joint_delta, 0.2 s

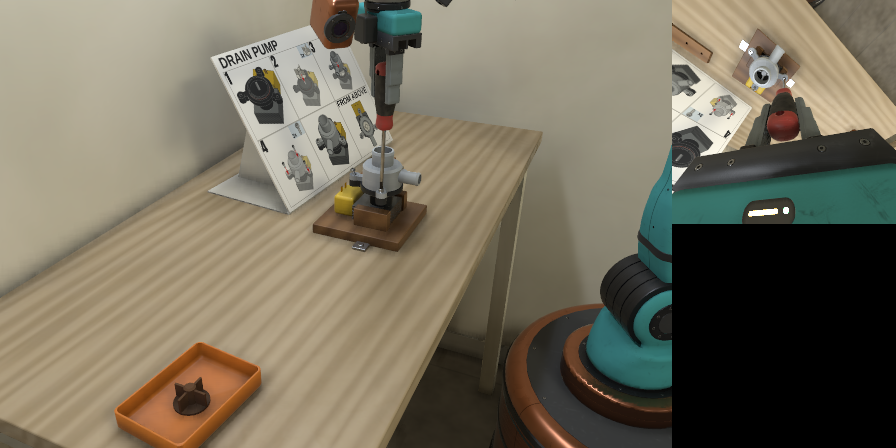R joints -13 -8 98 0 90 -21, 560 118 252, -1 0 -100, -56 83 0, 32. Camera 508 1040 526, 12 -87 -48, -99 -13 0

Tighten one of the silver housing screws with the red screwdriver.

R499498505501493876490
